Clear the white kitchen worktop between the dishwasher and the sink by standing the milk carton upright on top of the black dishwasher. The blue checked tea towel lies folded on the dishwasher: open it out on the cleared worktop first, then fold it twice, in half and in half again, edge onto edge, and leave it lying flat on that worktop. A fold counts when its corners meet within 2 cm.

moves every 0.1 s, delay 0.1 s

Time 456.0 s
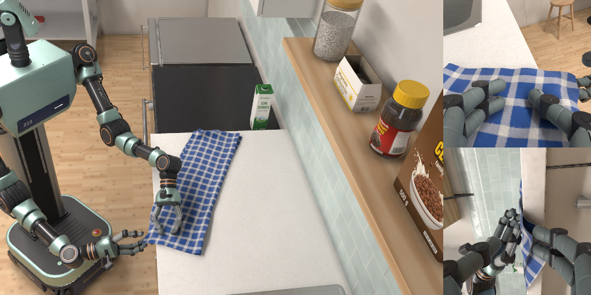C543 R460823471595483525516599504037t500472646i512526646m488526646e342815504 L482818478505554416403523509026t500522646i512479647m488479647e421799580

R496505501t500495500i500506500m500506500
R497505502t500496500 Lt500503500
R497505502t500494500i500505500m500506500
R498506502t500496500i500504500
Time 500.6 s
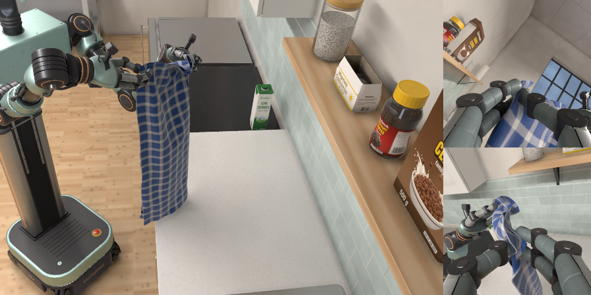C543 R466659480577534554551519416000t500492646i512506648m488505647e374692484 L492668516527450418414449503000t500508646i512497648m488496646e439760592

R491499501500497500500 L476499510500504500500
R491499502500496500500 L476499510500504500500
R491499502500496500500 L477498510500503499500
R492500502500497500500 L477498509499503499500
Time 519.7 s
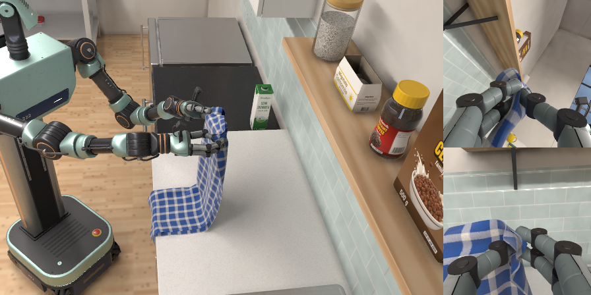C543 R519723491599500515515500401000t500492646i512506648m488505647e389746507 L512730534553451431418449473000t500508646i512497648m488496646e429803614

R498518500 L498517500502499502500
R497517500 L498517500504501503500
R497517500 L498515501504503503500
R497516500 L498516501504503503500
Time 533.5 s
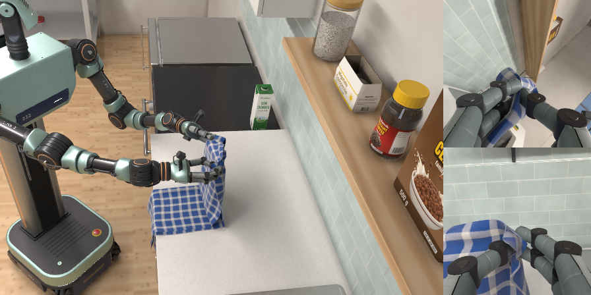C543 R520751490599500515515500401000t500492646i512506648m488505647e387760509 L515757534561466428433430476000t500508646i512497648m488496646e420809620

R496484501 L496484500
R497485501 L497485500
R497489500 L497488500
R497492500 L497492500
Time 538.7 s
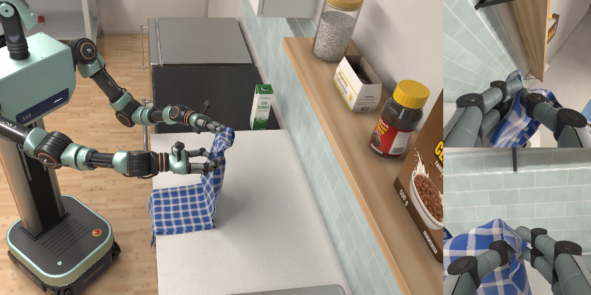C543 R518741491599502516516500401000t500493646i512506648m488505647e387758508 L522748534561466429426443464000t500507646i512497648m488496646e429804618

R488505497498496509500 L488505498501500499500
R489508497499495508500 L488508498
R490509498499495506500 L489510498
R490510498499495503500 L490511498
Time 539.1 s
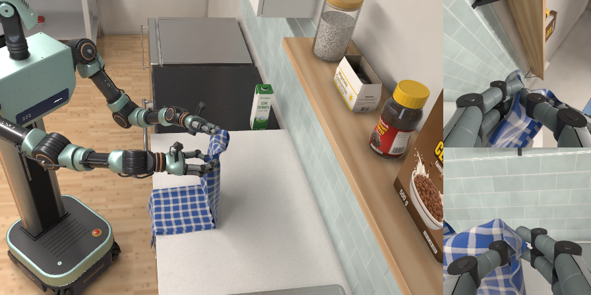C543 R514744490597514522522500402000t500493646i512506648m488505647e386758506 L517750534561466428426445462000t500507646i512497648m488496646e425806618

R491511498500494501500 L491511499
R492512498500494501500 L492511499
R493510499500496500500 L493510499
R494507499500497500500 L494507499
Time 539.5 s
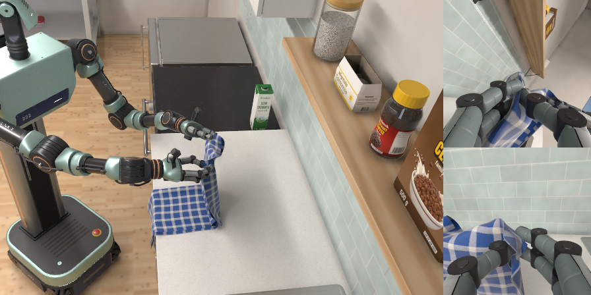C543 R511749489594518529530501405000t500493646i512506648m488505647e385758503 L514756533561466428426445462000t500507646i512497648m488496646e420809619

R495504500500498500500 L495504499
hold
hold
hold
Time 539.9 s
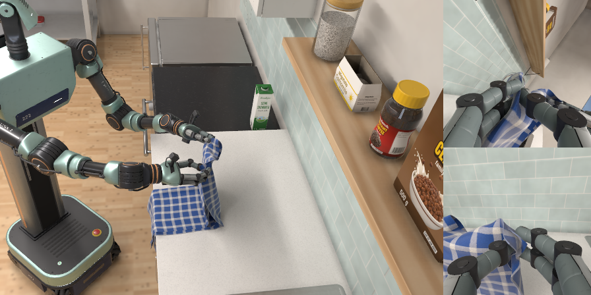C543 R510752489593517532533501405000t500493646i512506648m488505647e385759502 L513759532561466428426445462000t500507646i512497648m488496646e418810618

hold
hold
R498500500 L499498501
hold
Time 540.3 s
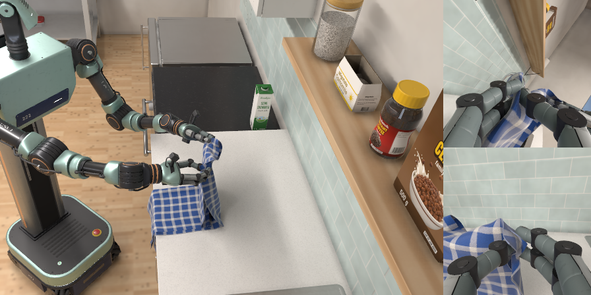C543 R510752489593518532533501405000t500493646i512506648m488505647e385759502 L513759532561466428426445462000t500507646i512497648m488496646e418810618

hold
hold
hold
hold
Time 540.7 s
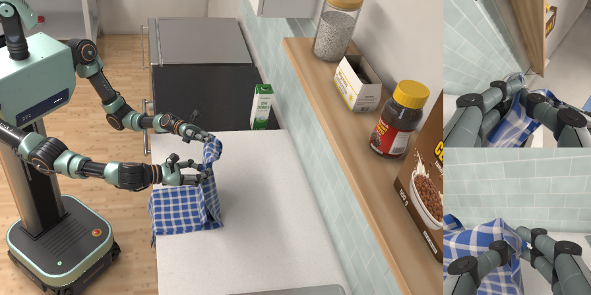C543 R510752489593518532533501405000t500493646i512506648m488505647e385759502 L513759533561466428426445462000t500507646i512497648m488496646e419810619

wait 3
R499496501 L500495500
R500492502500501500500 L502492501500501500500
R502487502500503500500 L505487502500503500500
R504482503500504500500 L508483502500504500500
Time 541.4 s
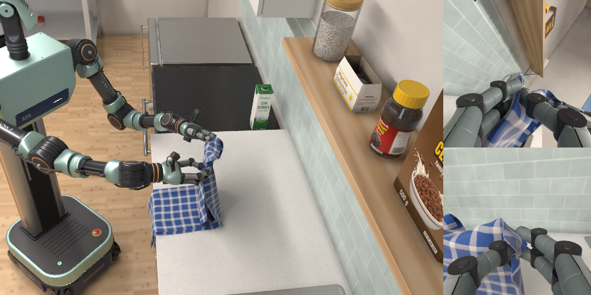C543 R511750489593518531531501405000t500493646i512506648m488505647e385758502 L514757533560466428425445463000t500507646i512497648m488496646e420809619

R505480504500505499500 L510480502500505500500
R505479503500505499500 L510479502500505500500
R504480502500505498500 L510480502500504499500
R504482503500504497500 L511481502500503499500
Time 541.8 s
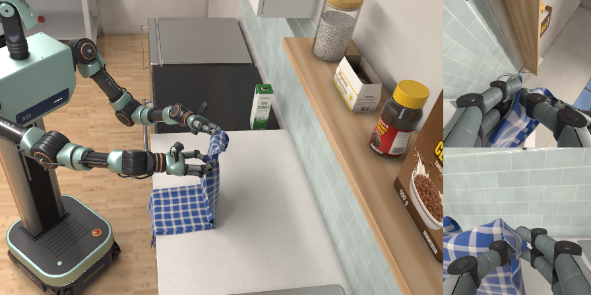C543 R515742490596517524525500403000t500493646i512506648m488505647e387754504 L519748533555466423423445469000t500507646i512497648m488496646e428804620

R504485503501504495500 L512484501
R503486503501504493500 L513484501
R503489503502504493500 L512487501
R503489503502503493500 L511488501
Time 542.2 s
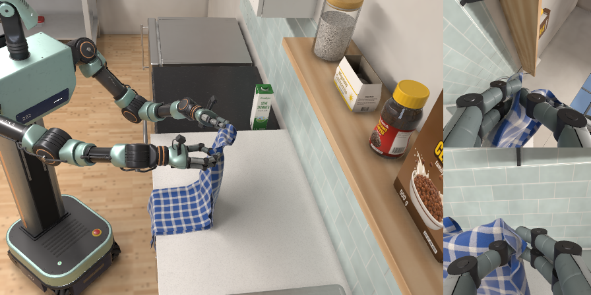C543 R517736491598509519519500402000t500493646i512506648m488505647e388752506 L525742534553466422422445471000t500507646i512497648m488496646e435799620

R501493503501503494500 L510492501500500500500
R500499502501502495500 L508498501
R499505502 L506505500
R498510501500501499500 L504509499
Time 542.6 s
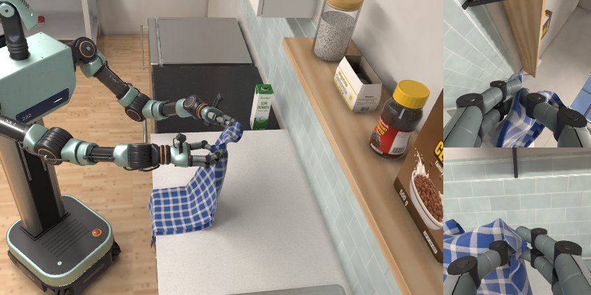C543 R519734492599501515515500401000t500493646i512506648m488505647e388753508 L530741534553466422422445471000t500507646i512497648m488496646e439795619

R497512501 L502512499500499500500
R497512501 L501512500500498500500
R497513501 L499513500500497500500
R497514501 L498513499500497500500
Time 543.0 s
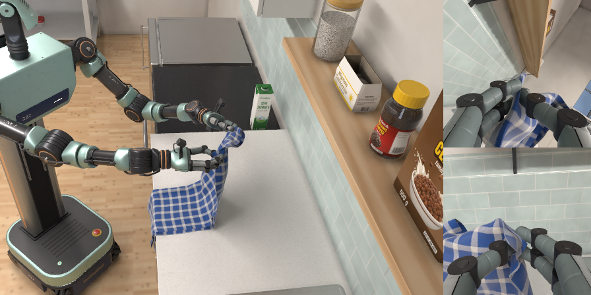C543 R520740492599500514514500401000t500493646i512506648m488505647e388757509 L532746534554466423422445469000t500507646i512497648m488496646e438796618

R497513500 L498513499500496500500
R497513500 L498513499500496500500
R497513500 L497513499500496500500
R497511500 L497511500500497500500
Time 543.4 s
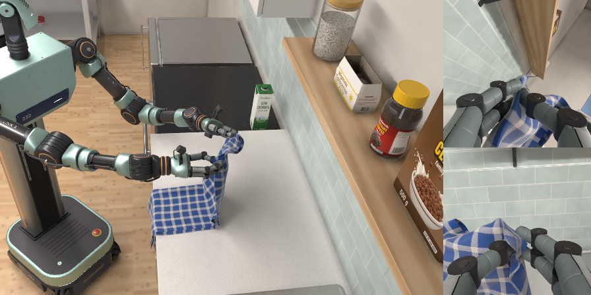C543 R520747492599500514514500401000t500493646i512506648m488505647e387759510 L532753534559466427424445465000t500507646i512497648m488496646e435799617

R496508500 L498507500500497500500
R496504501 L498504500
R497501501
L498499500
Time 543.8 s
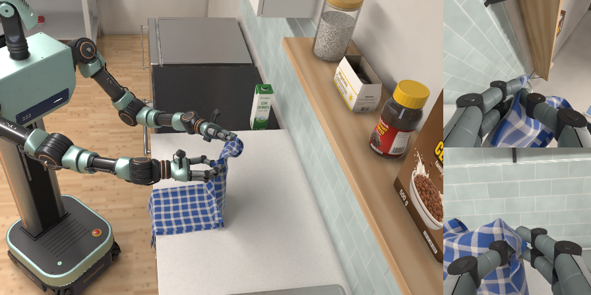C543 R519751492599500514514500401000t500493646i512506648m488505647e387761510 L532757534561466429426445462000t500507646i512497648m488496646e432801617

hold
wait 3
R496498500
hold
hold
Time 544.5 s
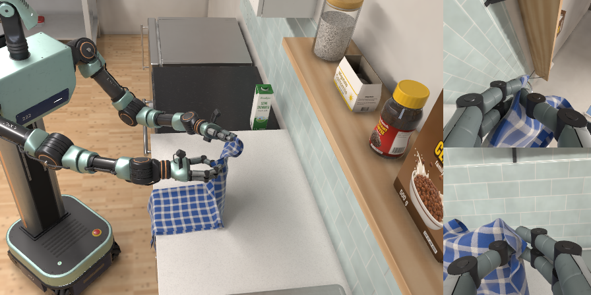C543 R519751492599500514514500401000t500493646i512506648m488505647e387761510 L532757534561466429426445462000t500507646i512497648m488496646e432801617

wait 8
R496499500 L497499500
R495501500 L495501500
R495503499 L492503500
R495504499500499500500 L490504499
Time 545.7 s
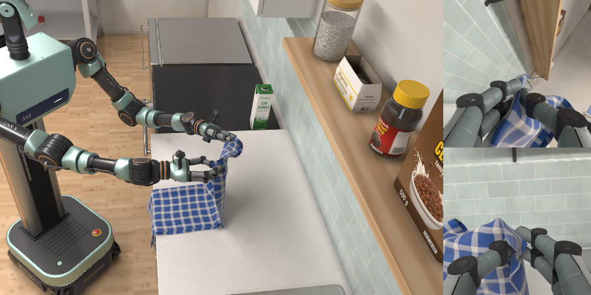C543 R519751492599500514514500401000t500493646i512506648m488505647e386762510 L531758534561466429426445462000t500507646i512497648m488496646e432801617

R494505499500499502500 L489505499
R494506498499498504500 L489506500
R494506498499497505500 L488505500
R494505498499497507500 L489506499
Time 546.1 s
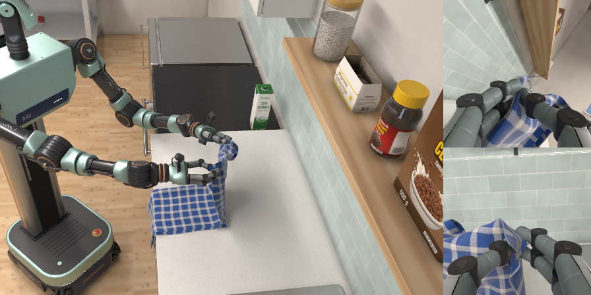C543 R518755491598505517517500401000t500493646i512506648m488505647e386763509 L528761534561466429426445462000t500507646i512497648m488496646e428804618

R494505499498497508500 L490506499
R495504499498497507500 L490505500
R495503499499497505500 L492503500
R496501499500498503500 L495502500
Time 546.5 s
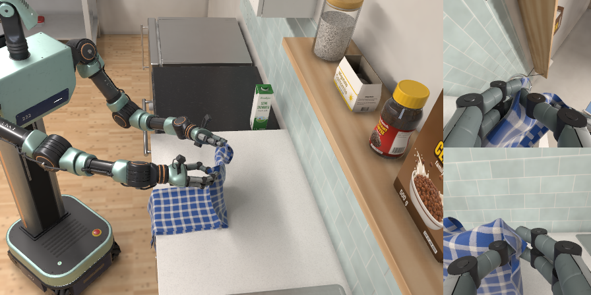C543 R517758490597515521521500402000t500493646i512506648m488505647e386760507 L524764534561466429426445462000t500507646i512497648m488496646e425806619

R497500500500499502500
hold
L498498500
hold
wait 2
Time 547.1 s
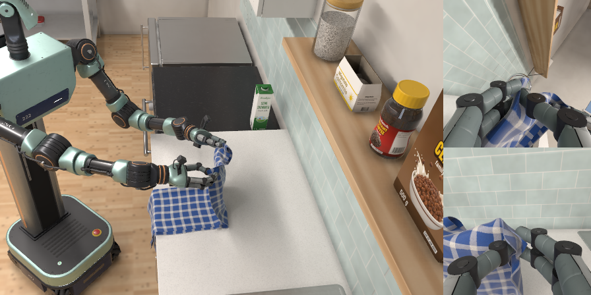C543 R516758490596518523523500403000t500493646i512506648m488505647e386758506 L523765534561466429426445462000t500507646i512497648m488496646e424807619

hold
hold
hold
hold
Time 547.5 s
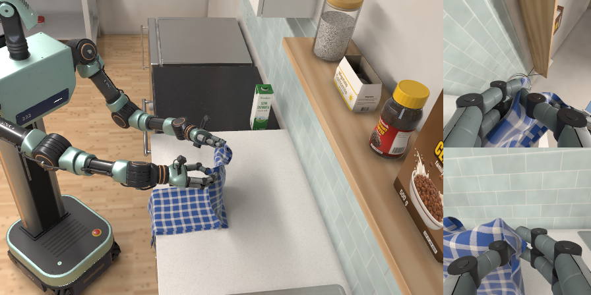C543 R516758490596518523523500403000t500493646i512506648m488505647e386758506 L523765534561466429426445462000t500507646i512497648m488496646e424807619

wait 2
R496499500 L496498499
R494498500500499500500 L494498499500501500500
R492498499500498500500 L491498499500502500500
R491498498500498500500 L488497499500503500500
R490498498500497500500 L487497499500503500500
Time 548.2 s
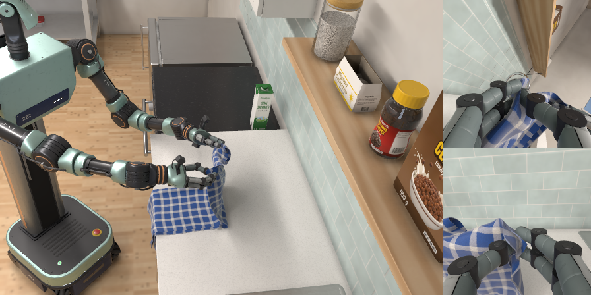C543 R515758490595518524524500403000t500493646i512506648m488505647e386759505 L522765533560466428425445464000t500507646i512497648m488496646e423807619

R489497498500497499500 L486497499500503499500
R489497498500497499500 L486497499500503499500
R490498498500497500500 L486496498500504500500
R491497498500497500500 L486497498500504500500
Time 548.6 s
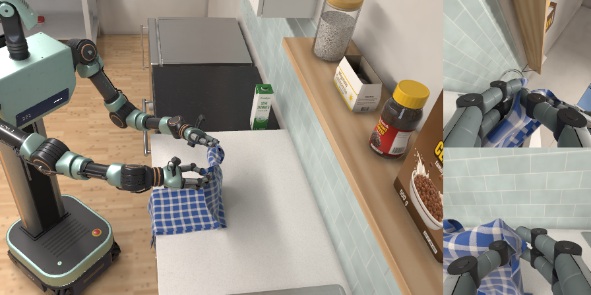C543 R512758489594517528528500404000t500493646i512506648m488505647e384763504 L516764533557466425423445467000t500507646i512497648m488496646e421809621

R491498498500497500500 L487498499500503500500
R492498499500497500500 L490498499500502500500
R494498499 L493497499
L496498500
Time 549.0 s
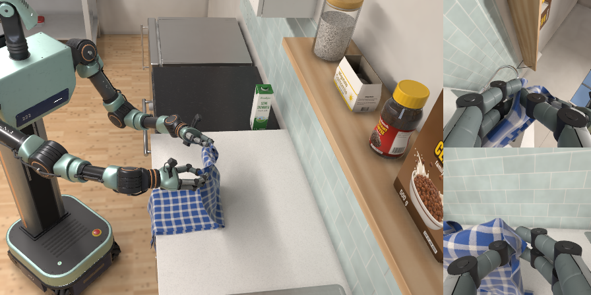C543 R509757488593518532533500405000t500493646i512506648m488505647e383764503 L511764532553466423422445470000t500507646i512497648m488496646e419810622

hold
hold
hold
hold
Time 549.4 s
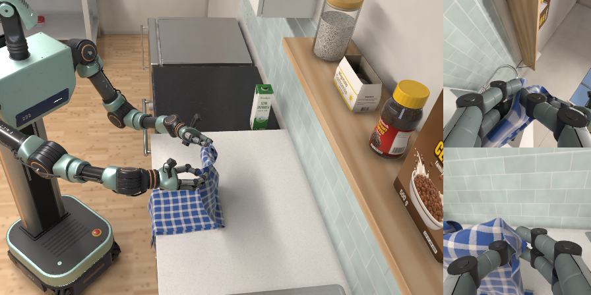C543 R508757488593518532533500406000t500493646i512506648m488505647e383764502 L511764532553466422422445471000t500507646i512497648m488496646e419810622

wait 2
R499499500
hold
R498498501
hold
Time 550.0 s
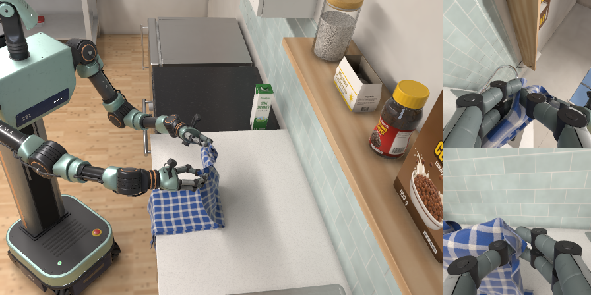C543 R509757488593518532533500406000t500493646i512506648m488505647e383763502 L511764532553466422422445471000t500507646i512497648m488496646e419810623

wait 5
R496499500 L497499500500501500500
R495499499500499500500 L494499499
R494499499500498500500 L491499499500502500500
R492499499500497500500 L489499499500503500500
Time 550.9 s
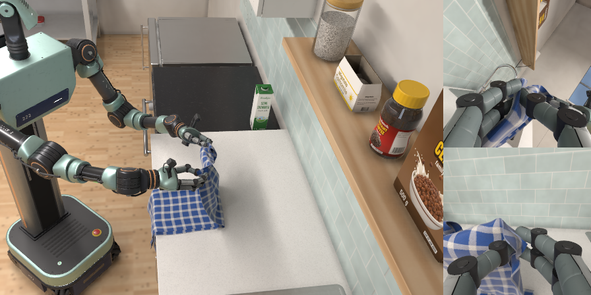C543 R508757488593518533533500406000t500493646i512506648m488505647e383764502 L510764532552466422422445471000t500507646i512497648m488496646e419810623

R491500498500497500500 L488498499500503500500
R490500498500497499500 L487498499500503499500
R490500499500497499500 L486499498500503499500
R490500498500497500500 L486500498500504500500
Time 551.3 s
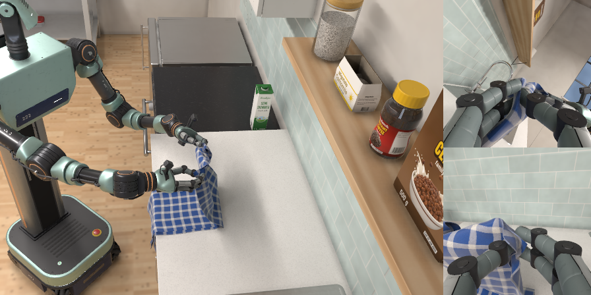C543 R505758487591517537537500407000t500493646i512506648m488505647e382765501 L506764532549466420420445475000t500507646i512497648m488496646e417811624

R491499498500497500500 L487499498500504500500
R492499498500497500500 L488499499500503500500
R494499500500497500500 L491499499500502500500
R495499500 L494499500
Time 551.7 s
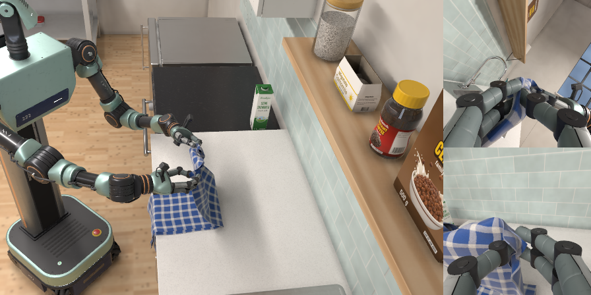C543 R502758486590517541542500409000t500493646i512506648m488505647e381766499 L500764531545466417419445479000t500507646i512497648m488496646e415812625

hold
L498499500
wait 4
R497498500 L497499500
R496499500 L496499500
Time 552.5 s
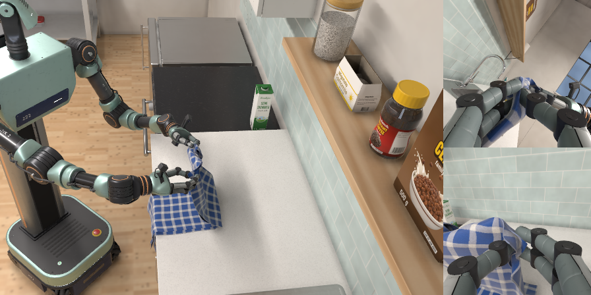C543 R501758486589517542543500410000t500493646i512506648m488505647e381766498 L499764530544466417419445480000t500507646i512497648m488496646e414812625

R494499499 L493499499
R493499499 L491498499
R493500499 L489498499
R493499499 L489499498
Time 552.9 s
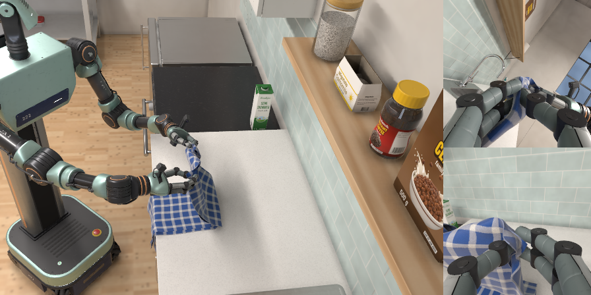C543 R500758486589517542543500410000t500493646i512506648m488505647e380768498 L497764530544466417419445480000t500507646i512497648m488496646e412813625

R493499499 L489499498
R493500499 L490499499
R494500500 L493499499
R496498500 L495499499
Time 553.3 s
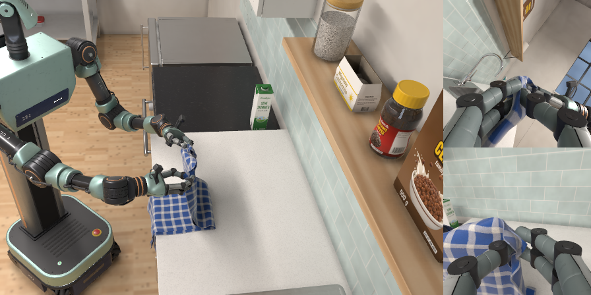C543 R498759485589517542543500410000t500493646i512506648m488505647e379770498 L493765529544466417419445479000t500507646i512497648m488496646e409814624

L496499500
hold
hold
hold
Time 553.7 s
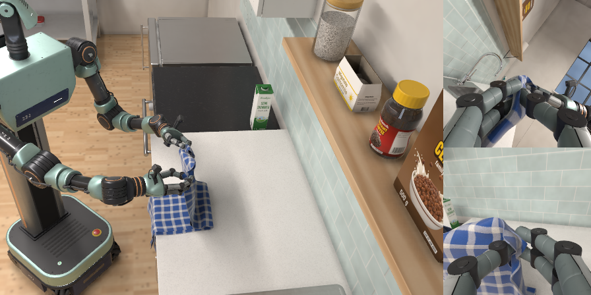C543 R497759485589517542543500410000t500493646i512506648m488505647e378771498 L492765529544466417419445479000t500507646i512497648m488496646e407815623

hold
hold
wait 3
R499498501 L501498501
R501497501500501500500 L504497501
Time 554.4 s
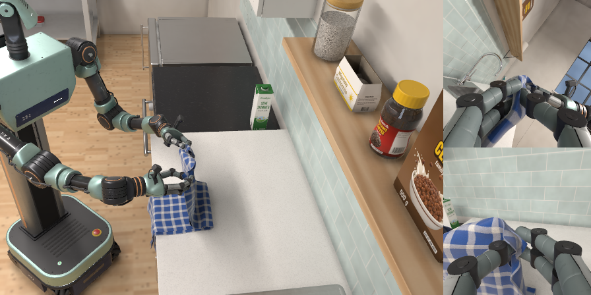C543 R497759485589517542543500410000t500493646i512506648m488505647e378771498 L492765529544466417419445480000t500507646i512497648m488496646e407815623

R504495502500502500500 L507495502
R505493502500502500500 L511494502
R507492503500502500500 L515492503
R508491503500503500500 L517491503
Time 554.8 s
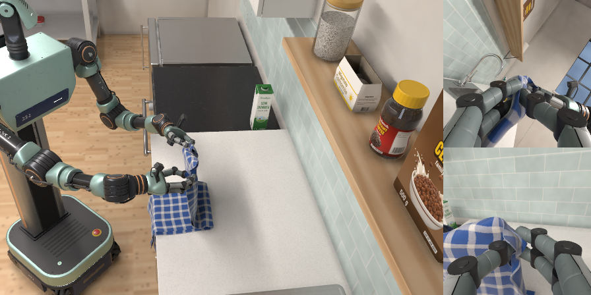C543 R499757486590517540541500409000t500493646i512506648m488505647e379769499 L495763529544466417419445480000t500507646i512497648m488496646e411813624

R509491503500503500500 L517491503
R509490503500503500500 L517491503
R509490504500504500500 L517491503
R509490504500504499500 L518491503
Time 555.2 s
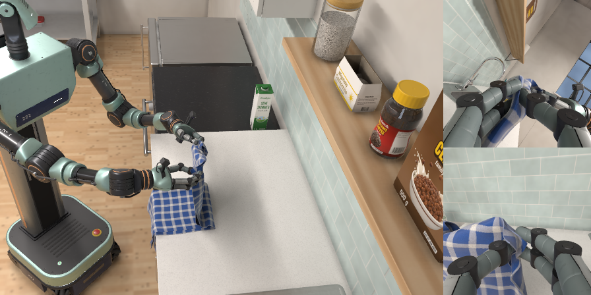C543 R504754487591518537537501407000t500493646i512506648m488505647e382765500 L504760531544466417419445480000t500507646i512497648m488496646e419810624

R508492504500504498500 L518492503500499500500
R508492503500504498500 L518492503500498500500
R508493503501505497500 L518493502500498500500
R508494504501505495500 L518493502500497500500
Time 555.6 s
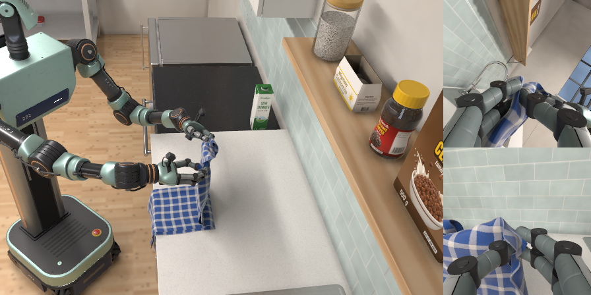C543 R509750488594516531531500405000t500493646i512506648m488505647e384762502 L512757532545466417419445479000t500507646i512497648m488496646e426806624

R508495505501505495500 L519493502500496500500
R508495505501506495500 L519494502500496500500
R508495504501506495500 L518495502500497500500
R507495505502505495500 L517494502500497500500
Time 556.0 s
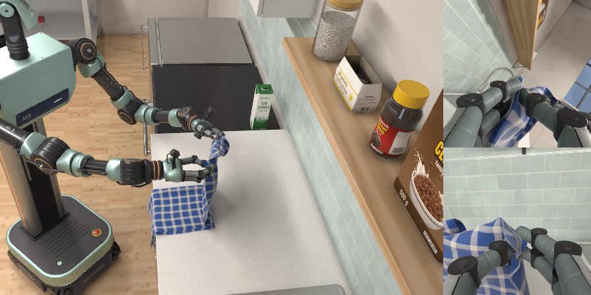C543 R513748489597509523524500403000t500493646i512506648m488505647e385762506 L522755533549466420420445475000t500507646i512497648m488496646e431802621

R506495504502505495500 L515494501500497500500
R504497503501504496500 L512496501501497500500
R502497502500503497500 L508496501
R500496501500502498500 L505497500500499500500
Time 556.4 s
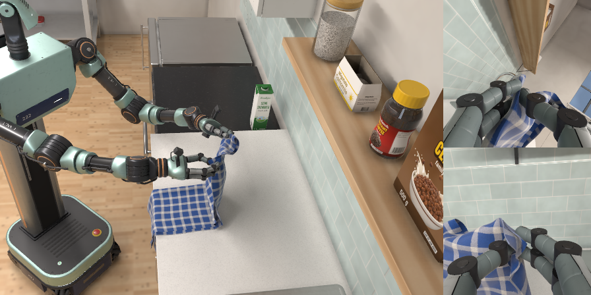C543 R518747491599502517517500401000t500493646i512506648m488505647e386762509 L529753533552466422421445472000t500507646i512497648m488496646e435799619

R499497501
hold
hold
L498498500
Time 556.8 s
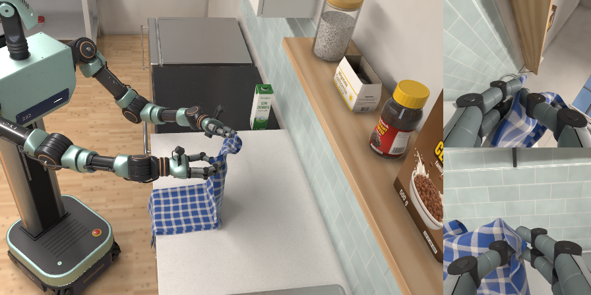C543 R519746491599500515515500401000t500493646i512506648m488505647e387761509 L531753533553466422422445471000t500507646i512497648m488496646e436798619

hold
hold
hold
hold
hold
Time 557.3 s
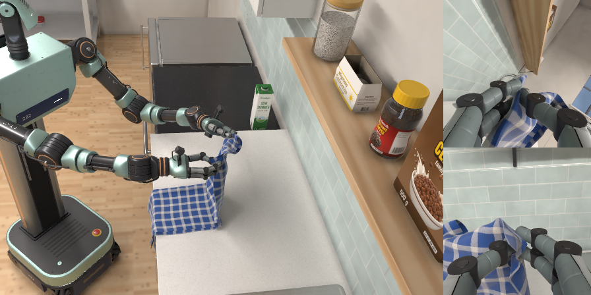C543 R519746491599500515515500401000t500493646i512506648m488505647e387761509 L531753533553466422422445471000t500507646i512497648m488496646e436798619

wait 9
R497497501 L498497500
R497496501 L499496500
R497495501 L500494500
R497494501 L501493500
R498492501 L501492500
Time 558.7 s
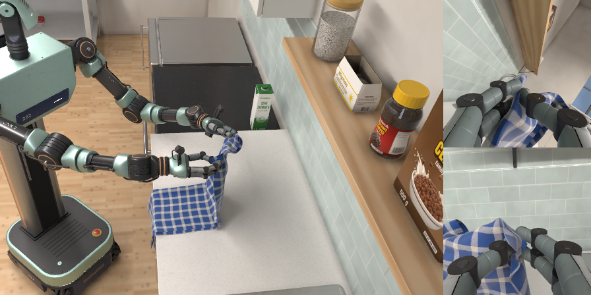C543 R519746491599500515515500401000t500493646i512506648m488505647e387760509 L532752533553466422422445471000t500507646i512497648m488496646e436798618

R498492501 L501492501
R497494501 L500494501
R497496500 L499495500
R497497500
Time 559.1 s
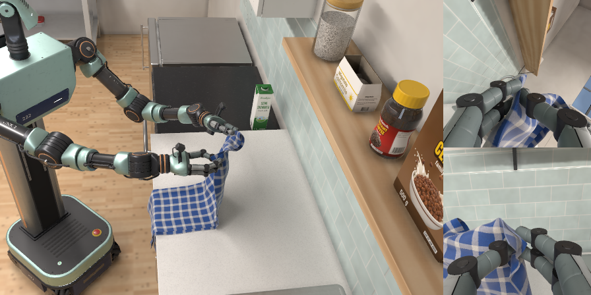C543 R519743491599500515515500401000t500493646i512506648m488505647e387759509 L533749534553466422422445471000t500507646i512497648m488496646e438796618

R497498500
hold
hold
hold
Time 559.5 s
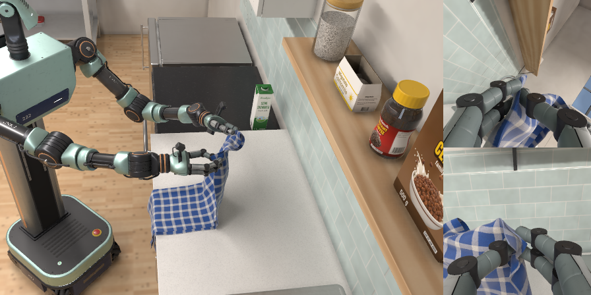C543 R519743491599500515515500401000t500493646i512506648m488505647e387759509 L533749534553466422422445471000t500507646i512497648m488496646e438796618

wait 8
R496500500 L498500500500499500500
R496502500 L498502500500498500500
R497505500 L498505499500497500500
R497507500 L497507499500496500500
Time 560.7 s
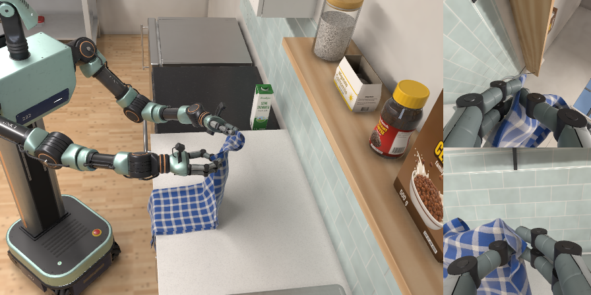C543 R519744491599500515515500401000t500493646i512506648m488505647e387760509 L533750534554466423422445470000t500507646i512497648m488496646e437797618

R497509500 L497509500500495500500
R496510500 L497509500500495500500
R496509500 L495508500500496499500
R495507500500499500500 L493507499500497500500
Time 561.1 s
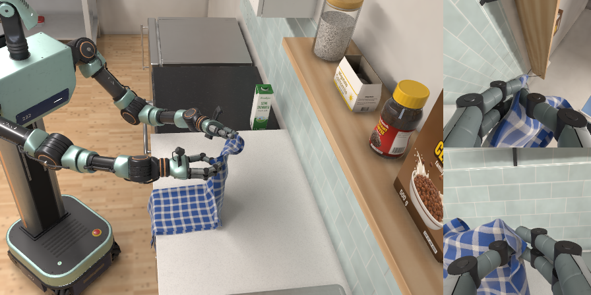C543 R519748491599500515515500401000t500493646i512506648m488505647e386761509 L533754534559466427425445464000t500507646i512497648m488496646e434799617

R494505499500497500500 L491506499500498500500
R493504498500496500500 L489505500
R493504498500496500500 L489504500
R493504499500496500500 L488504499
